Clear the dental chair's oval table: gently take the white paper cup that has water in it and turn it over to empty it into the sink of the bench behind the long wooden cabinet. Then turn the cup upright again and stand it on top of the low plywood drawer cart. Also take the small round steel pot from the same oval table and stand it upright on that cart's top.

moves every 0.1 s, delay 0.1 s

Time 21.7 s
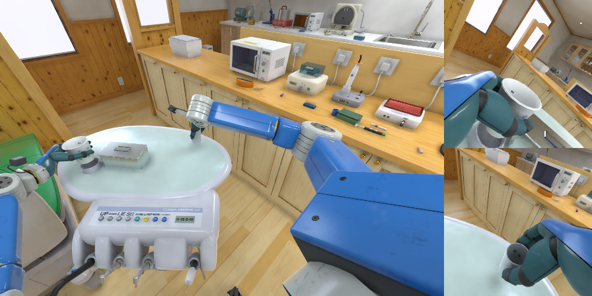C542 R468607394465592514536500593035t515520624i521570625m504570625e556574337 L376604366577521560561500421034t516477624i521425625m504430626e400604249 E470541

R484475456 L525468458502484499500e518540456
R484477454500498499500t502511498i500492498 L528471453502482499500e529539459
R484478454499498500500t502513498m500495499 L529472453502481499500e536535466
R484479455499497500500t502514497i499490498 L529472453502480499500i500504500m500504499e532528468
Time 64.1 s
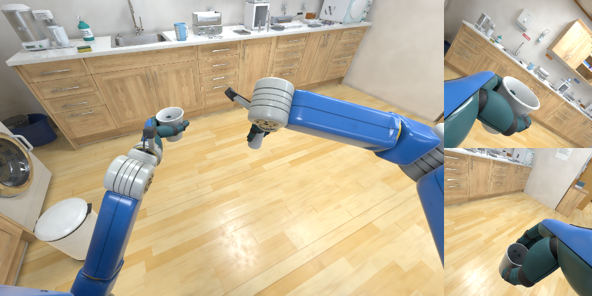C543 R521583353475593528573500568034t516520624i521569626m504569625e593557304 L465573355567515572573500432023t515471624i522430625m504437625e422629257 E502542

B523500485
B528500481
B534499478
B540499474
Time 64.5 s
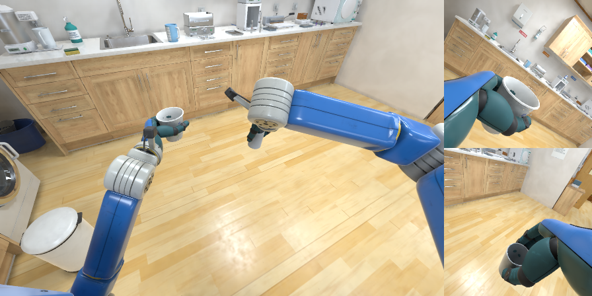C543 R521583353475593528573500568034t516520624i521569626m504569625e594557303 L465574356567515572573500432023t515471624i522430625m504437625e422629257 E502542

B544499470
B549499467
B554499465
B559498462
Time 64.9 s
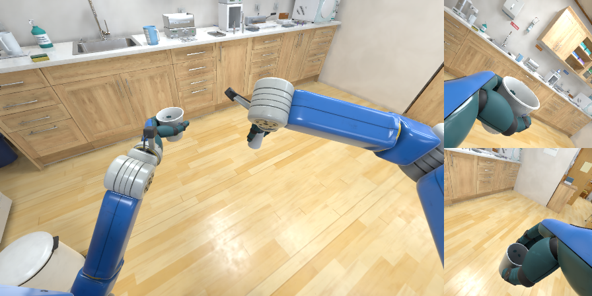C543 R521583353475593528573500568034t516520624i521569626m504569625e594557303 L465574356567515572573500432023t515471624i522430625m504437625e422629257 E502542

B562498458
B566498456
B568498454
B571497453
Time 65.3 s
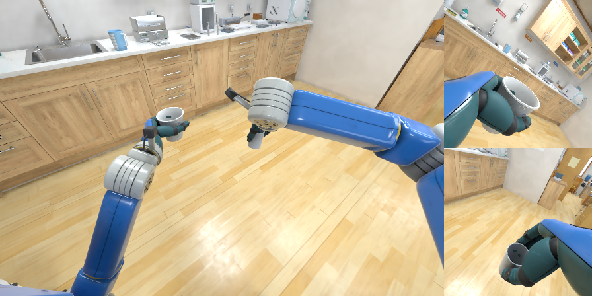C543 R521583353475593528574500568034t516520624i521569626m504569625e594557303 L465574356567515572573500432023t515471624i522430625m504437625e422629257 E502542

Rt499510498i500493498 B573497451
B575497450
B576497450
B578497449
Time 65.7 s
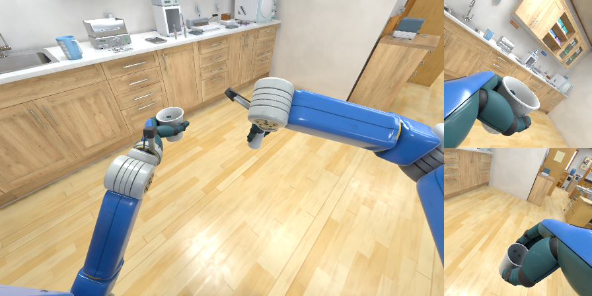C543 R521583353475593528573500568034t515520624i521569625m504569625e594557303 L465574355567515572573500432023t515471624i522430625m504437625e422629256 E502542

B579497448
Rt502511499 B578497448
B579497447
B577497448
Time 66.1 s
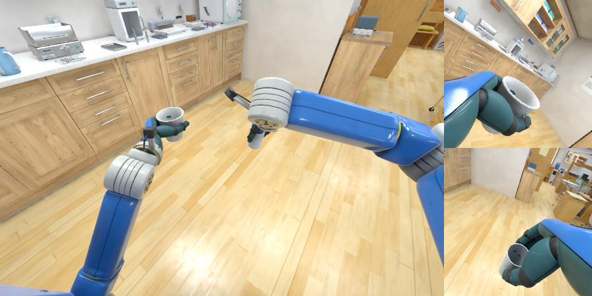C543 R521583353475593528573500568034t514520624i521569625m504569625e594557303 L466574355567515572573500432023t515471624i522430625m504437625e422629256 E502542

B576497450
B573497452
B572497453
B569497454
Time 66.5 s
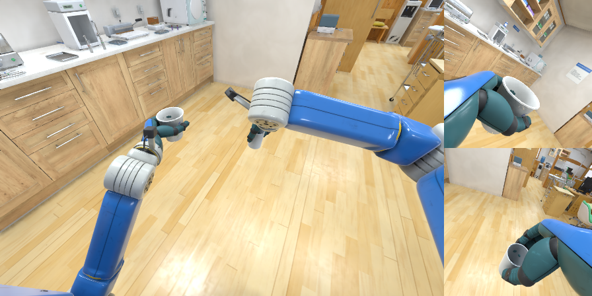C543 R521584353475593528573500568034t515520625i521569625m504569625e594557303 L466574355567515572573500432023t515471624i522430625m504437625e422629256 E502542

B565498456
B562498458
B557498462
B553498465
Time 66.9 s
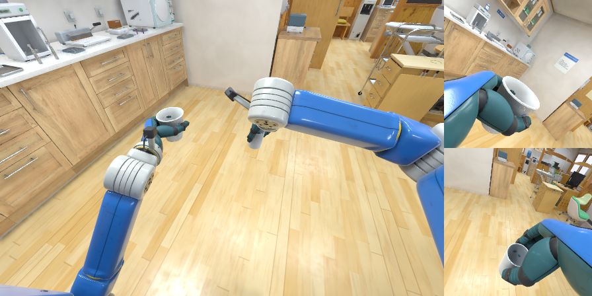C543 R521584353475593528573500568034t515520625i521569625m504569625e594557303 L465574355567516572573500432023t515471624i522430625m504437625e422629256 E502542

B549499467
B545499470
B539500474
B534500478
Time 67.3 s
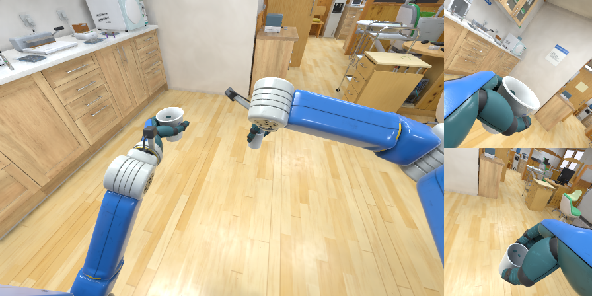C543 R521584353475593528573500568034t515520625i521569625m504569625e593557303 L465574355567516572573500432023t515471624i522430625m504437625e422629256 E502542

B528500482
B522499485
B516500489
B511500493
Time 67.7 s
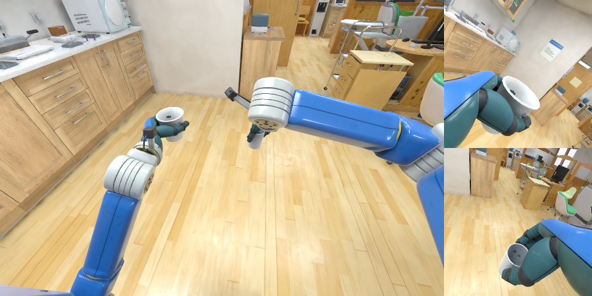C543 R521584353475593528573500568034t515520625i521569625m504569625e594557302 L465574355567516572573500432023t515471624i522430625m504437625e422629256 E502542

hold
B503500498
B505500498
B511499497
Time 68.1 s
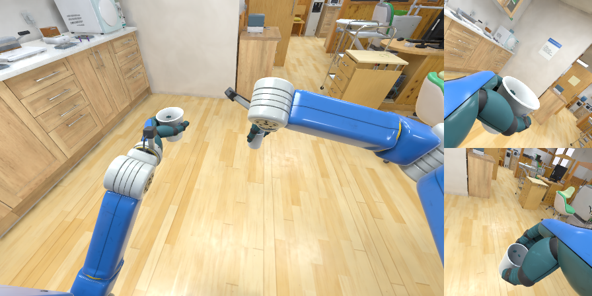C543 R521583353475593528573500568034t515520625i521569625m504569625e593557303 L465574355567515572573500432023t515471624i522430625m504437625e422629256 E502542

B515498496
B521498494
B525498493
B530498492
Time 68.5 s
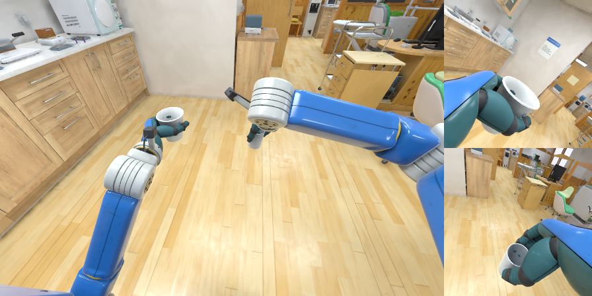C543 R521583353475593528574500568034t515520625i521569625m504569625e594557305 L465574356567515572573500432023t515471624i522430625m504437625e422629258 E502542

B534497491
Rt502511498i500494499m500497499 B538497489
B542496488
B546496487
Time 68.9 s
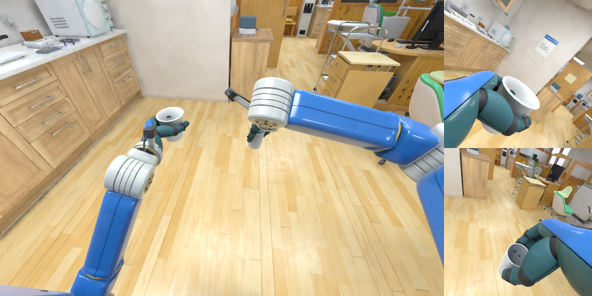C543 R521583353475593528573500568034t516520625i521569625m504569625e594557304 L465574356567515572573500432023t515471624i522430625m504437625e422629257 E502542

B551495485
B555495484
B558495483
B561495483
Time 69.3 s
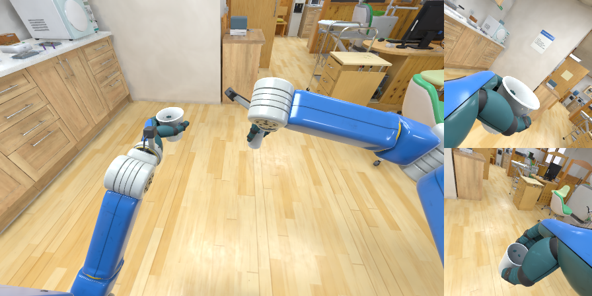C543 R521583353475593528573500568034t516520625i521569626m504569625e594557304 L465574356567515572573500432023t515471624i522430625m504437625e422629257 E502542

B564494482
B567494481
B569494480
B572494480
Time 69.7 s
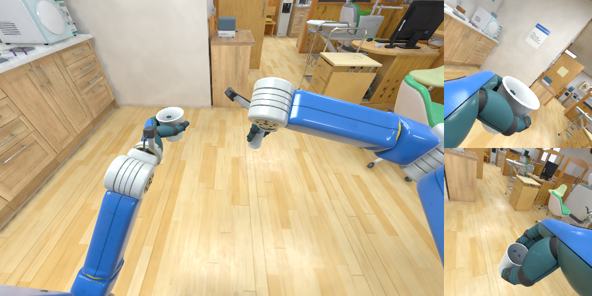C543 R521583353475593528573500568034t516520625i521569626m504569625e594557303 L465574355567515572573500432023t515471624i522430625m504437625e422629257 E502542

B573493479
B575493478
B576493478
B578493478
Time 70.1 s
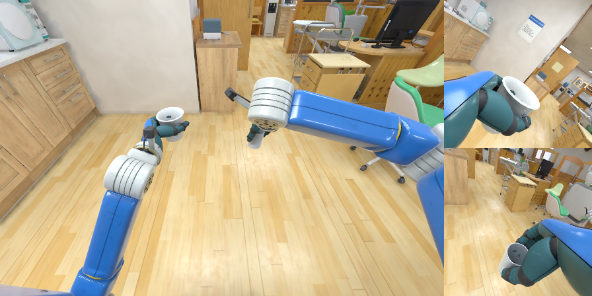C543 R521583353475593528573500568034t516520625i521569626m504569625e594557303 L465574355567515572573500432023t515471624i522430625m504437625e422629256 E502542

B579492478
B579492478
B579492478
B579493477
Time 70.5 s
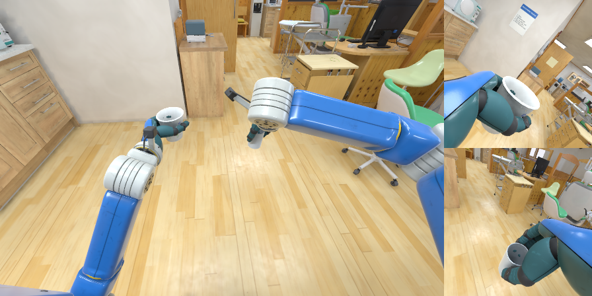C543 R521583353475593528573500568034t516520625i521569626m504569625e594557303 L465574355567515572573500432023t515471624i522430625m504437625e422629256 E502542

B578493477
B578493478
B577492478
B576493478
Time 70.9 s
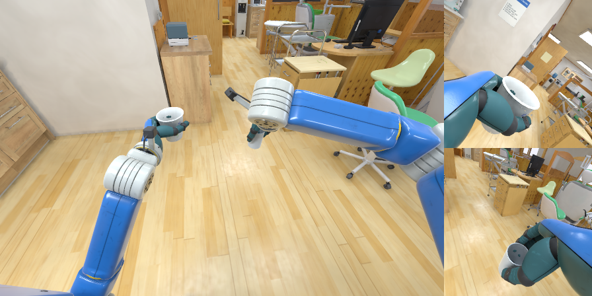C543 R521583353475593528573500568034t516520625i521569626m504569625e594557303 L465574355567515572573500432023t515471624i522430625m504437625e422629256 E502542

B575493479
B573493480
B571493480
B569494480
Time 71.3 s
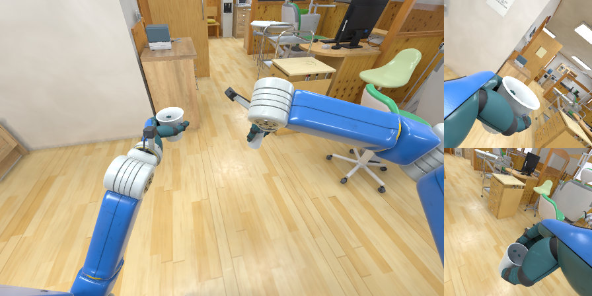C543 R521584353475593528573500568034t516520625i521569626m504569625e594557303 L465574355567516572573500432023t515471624i522430625m504437625e422629256 E502542

B565494481
B563494482
Rt500510498 B560495483
B556495484
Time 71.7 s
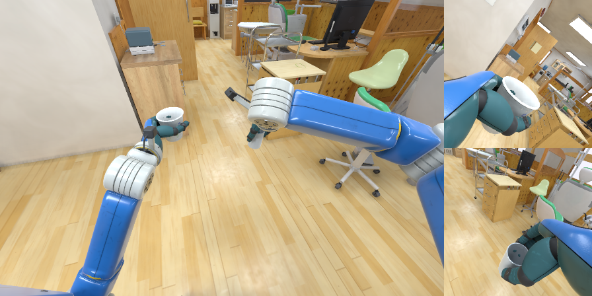C543 R521583353475593528573500568034t516520625i521569626m504569625e594557303 L465574355567515572573500432023t515471624i522430625m504437625e422629256 E502542

B553495485
B550496486
B546496487
B541496488
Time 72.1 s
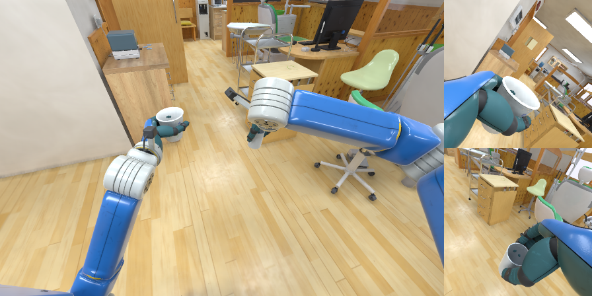C543 R521583353475593528573500568034t516520624i521569626m504569625e593557303 L465574355567515572573500432023t515471624i522430625m504437625e422629256 E502542

B537497489
B533498490
B528498492
B524498493
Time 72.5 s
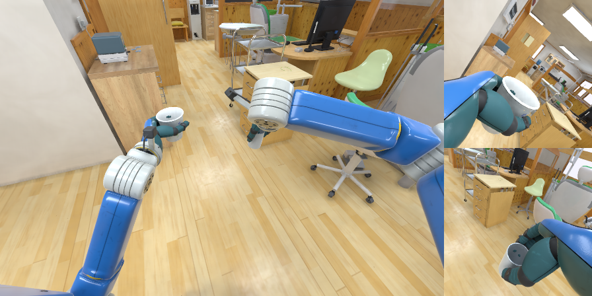C543 R521584353474593528573500568034t516520624i521569626m504569625e593557303 L465574355567516572573500432023t515471624i522430625m504437625e421629256 E502542

B519498495
B515499496
B510499497
hold
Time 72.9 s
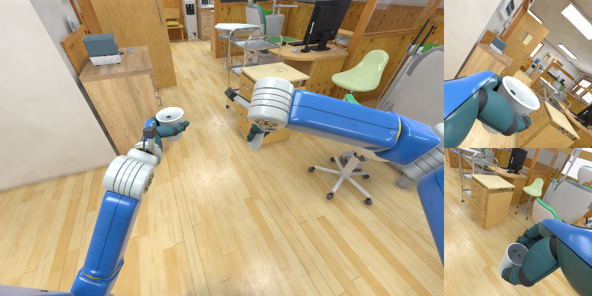C543 R521584353475593528573500568034t516520624i521569626m504569625e593557303 L465574355567516572573500432023t515471624i522430625m504437625e422629256 E502542

hold
hold
B501500500
B503500499
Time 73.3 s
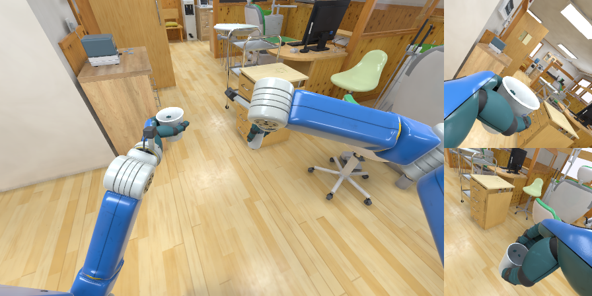C543 R521583353475593528573500568034t516520624i521569626m504569625e593557303 L465574355567515572573500432023t515471624i522430625m504437625e422629257 E502542

B507501499
B511501498
B516501497
B520501497
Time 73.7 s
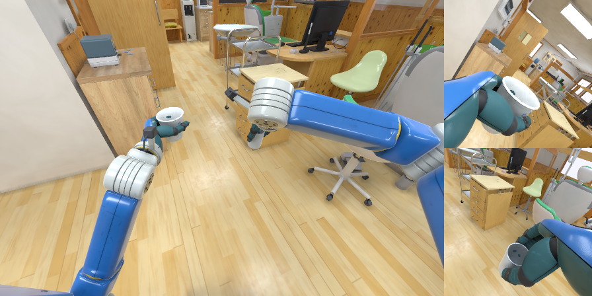C543 R521583353475593528573500568034t516520624i521569626m504569625e593557304 L465574355567515572573500432023t515471624i522430625m504437625e421629257 E502542

B525502496
B529503495
B534503494
B537503493
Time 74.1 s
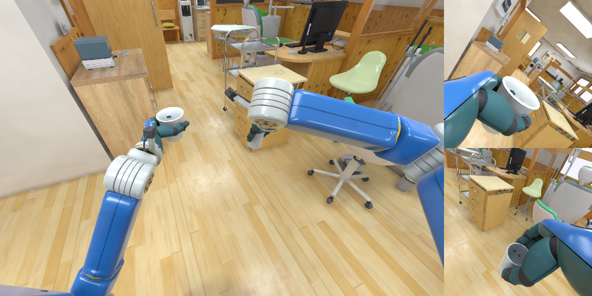C543 R521583353475593528573500568034t516520624i521569626m504569625e593557304 L465574356567515572573500432023t515471624i522430625m504437625e421629257 E502542

B542503493
B545503492
B549504491
B552504491
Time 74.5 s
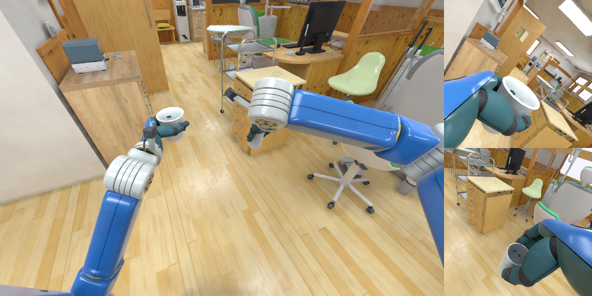C543 R521583353475593528573500568034t516520624i521569626m504569625e593557304 L465574356567515572573500432023t515471624i522430625m504437625e422629257 E502542

B556504490
B560504490
B562505489
B564505489
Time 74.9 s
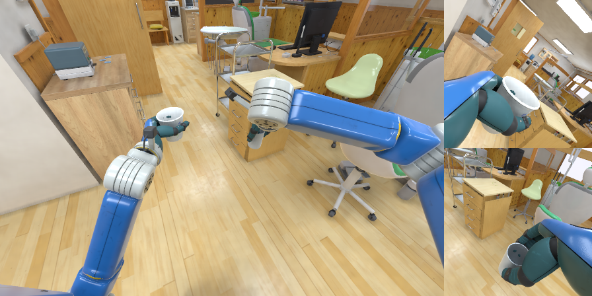C543 R521583353475593528573500568034t516520624i521569626m504569625e593557304 L465574356567515572573500432023t515471624i522430625m504437625e422629257 E502542

B567505488
B570505488
B572505487
B574505487
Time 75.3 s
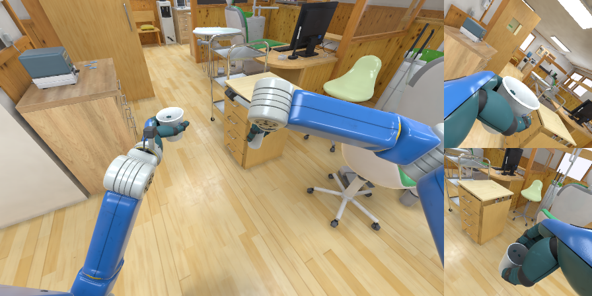C543 R521583353475593528573500568034t516520624i521569626m504569625e594557303 L465574355567515572573500432023t515471624i522430625m504437625e422629257 E502542

B575505487
B576506487
B579506486
B578506486
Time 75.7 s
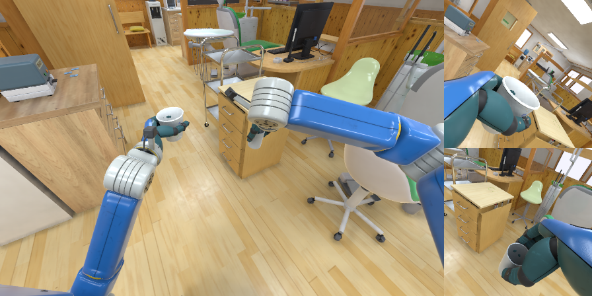C543 R521583353475593528573500568034t516520624i521569626m504569625e593557304 L465574355567515572573500432023t515471624i522430625m504437625e422629257 E502542

B579505486
B581506486
B580506486
B579506486
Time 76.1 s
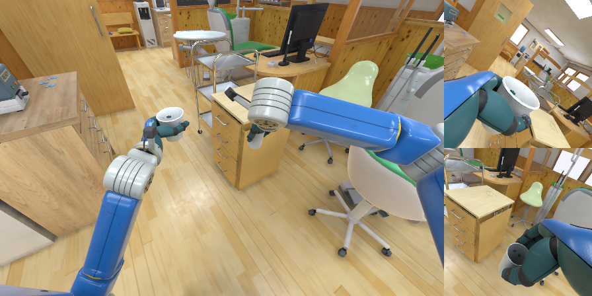C543 R521583353475593528573500568034t516520624i521569626m504569625e594557303 L465574355567515572573500432023t515471624i522430625m504437625e422629257 E502542

B580505486
B579505486
B577505486
B577506486
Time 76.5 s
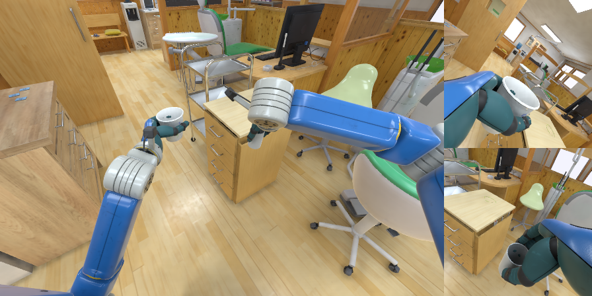C543 R521584353475593528573500568034t516520624i521569626m504569625e594557303 L465574355567515572573500432023t515471624i522430625m504437625e422629256 E502542

B576506487
B574506487
B572505487
B569505488
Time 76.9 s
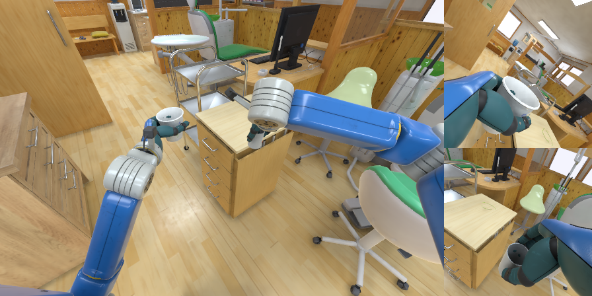C543 R521583353475593528573500568034t516520624i521569626m504569625e594557306 L465574355567515572573500432023t515471624i522430625m504437625e422629260 E502542

B566505489
B564505489
B561504489
B559504489
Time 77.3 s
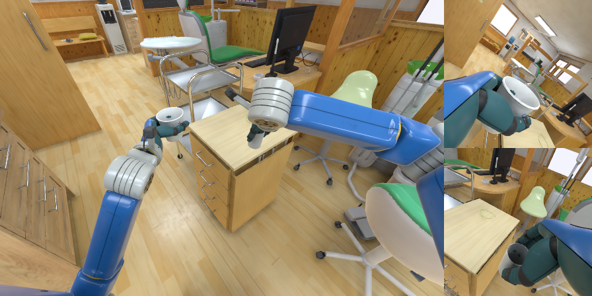C543 R521583353475593528573500568034t516520624i521569626m504569625e594557306 L465574355567515572573500432023t515471624i522430625m504437625e422629260 E502542

B555504490
B552504491
B548504492
B545504492
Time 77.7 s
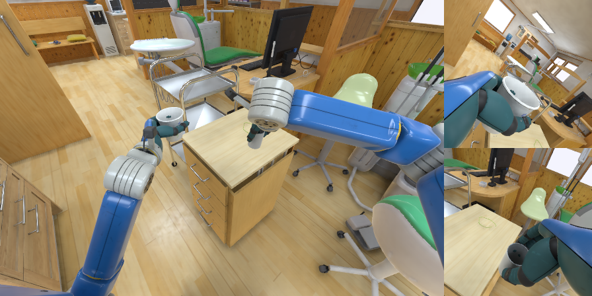C543 R521584353475593528573500568034t516520624i521569626m504569625e593557303 L465574355567516572573500432023t515471624i522430625m504437625e422629256 E502542

B541503493
B537502494
B533502494
B528502495
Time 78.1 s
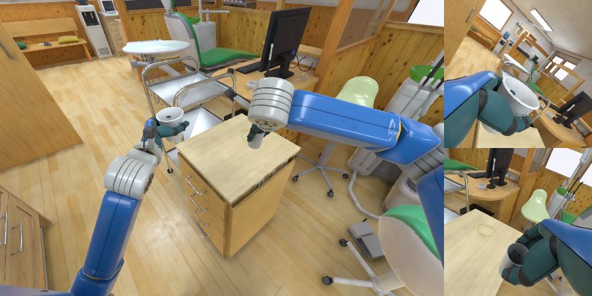C543 R521584353475593528573500568034t516520624i521569626m504569625e594557303 L465574355567515572573500432023t515471624i522430625m504437625e422629256 E502542

B524502496
B520502496
B515502497
B511501498
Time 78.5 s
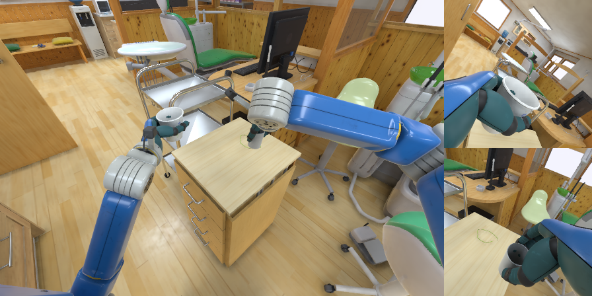C543 R521584353475593528573500568034t516520624i521569626m504569625e593557303 L465574355567516572573500432023t515471624i522430625m504437625e422629256 E502542

B506500499
hold
hold
hold
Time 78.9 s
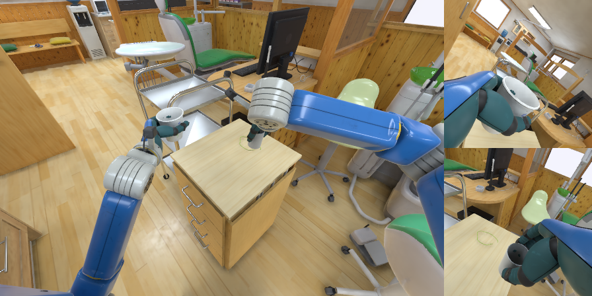C543 R521584353475593528573500568034t516520624i521569626m504569625e593557303 L465574355567516572573500432023t515471624i522430625m504437625e422629256 E502542

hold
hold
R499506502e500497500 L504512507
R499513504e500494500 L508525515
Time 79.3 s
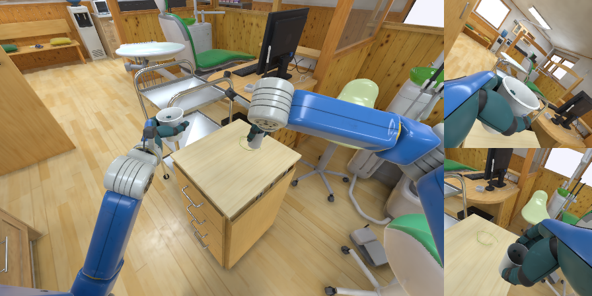C543 R521583353475593528573500568034t516520624i521569626m504569625e593557303 L465574355567515572573500432023t515471624i522430625m504437625e422629256 E502542

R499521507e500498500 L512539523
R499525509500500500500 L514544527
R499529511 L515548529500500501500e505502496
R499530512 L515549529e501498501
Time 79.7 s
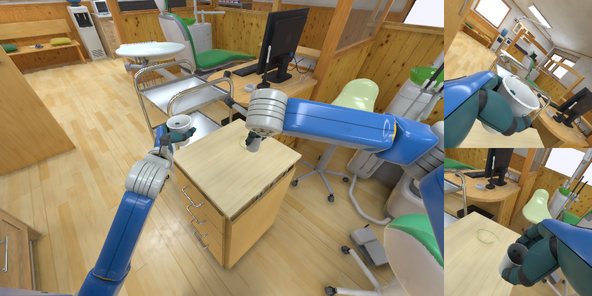C543 R520590356475593528574500568034t516520624i521569626m504569625e594556303 L469586363567516572573500432023t515471624i522430625m504437625e425631253 E502542

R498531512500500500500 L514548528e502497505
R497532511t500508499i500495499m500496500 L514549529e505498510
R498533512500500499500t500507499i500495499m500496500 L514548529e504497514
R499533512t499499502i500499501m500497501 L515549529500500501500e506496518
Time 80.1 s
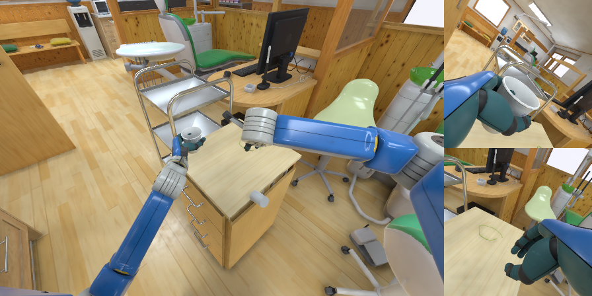C543 R520603361475593527574500568019t517530623i521563624m504566624e592562303 L475606375567516572573501432023t515471624i522430625m504437625e426631255 E502542

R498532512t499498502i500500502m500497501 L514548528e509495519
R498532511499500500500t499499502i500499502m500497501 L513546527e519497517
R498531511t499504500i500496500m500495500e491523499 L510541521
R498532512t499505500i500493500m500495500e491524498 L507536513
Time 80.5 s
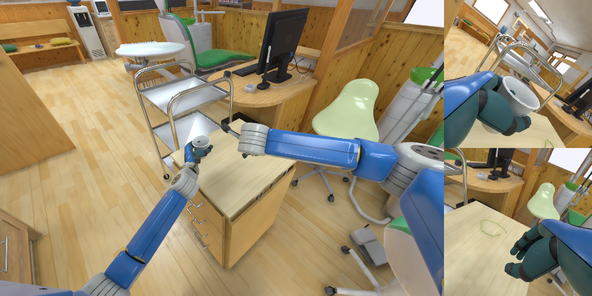C543 R519616365476593527573500568016t516530624i521561626m504562625e589568304 L480624386567516572573501432023t515471624i522430625m504437625e430629261 E502542

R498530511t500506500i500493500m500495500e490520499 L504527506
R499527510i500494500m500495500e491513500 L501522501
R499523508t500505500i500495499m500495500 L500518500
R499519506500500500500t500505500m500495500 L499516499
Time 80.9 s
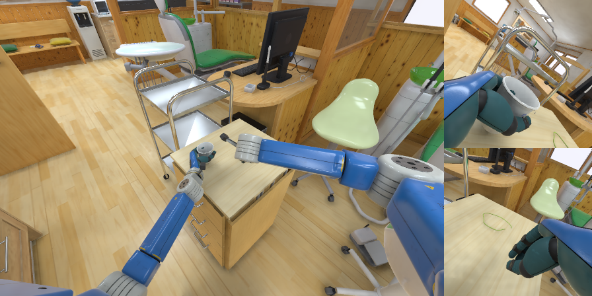C543 R518628370476594526574500568003t515536625i521554626m504556626e586576303 L482637390567517572573501432023t515471624i522430625m504437625e439630261 E502542

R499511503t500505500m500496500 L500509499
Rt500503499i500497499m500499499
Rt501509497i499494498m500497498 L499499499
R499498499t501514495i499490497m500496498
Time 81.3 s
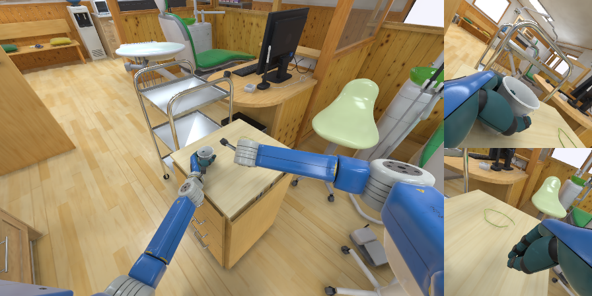C543 R518634372476594526573500568000t515540625i521551626m504551625e584578303 L482641390567517572573501432023t515471624i522430625m504437625e443630260 E502542

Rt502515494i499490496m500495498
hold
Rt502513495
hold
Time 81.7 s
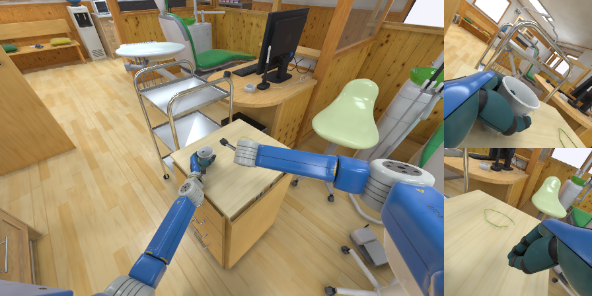C543 R518634372476594526574500568000t515543624i522550625m504549624e584578303 L482642390567517572573501432023t516471624i522430625m504437625e443630260 E502542

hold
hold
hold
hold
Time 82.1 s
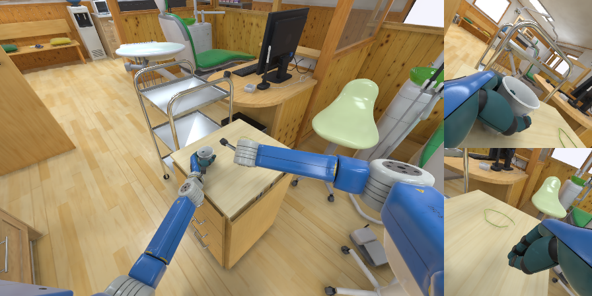C543 R518634372476594526574500568000t514543624i522550625m504549624e584578303 L482642390567517572573501432023t516471624i522430625m504437625e443630260 E502542

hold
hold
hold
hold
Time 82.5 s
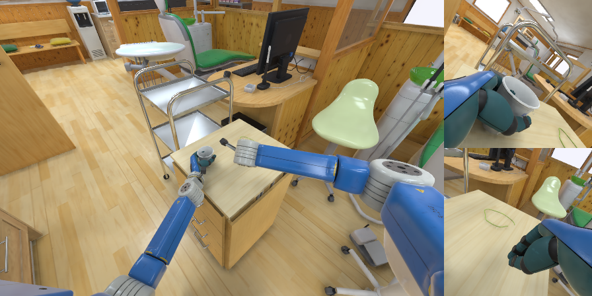C543 R518634372476594526573500568000t514543624i522550625m504549624e584578303 L482642390567517572573501432023t516471624i522430625m504437625e443630260 E502542

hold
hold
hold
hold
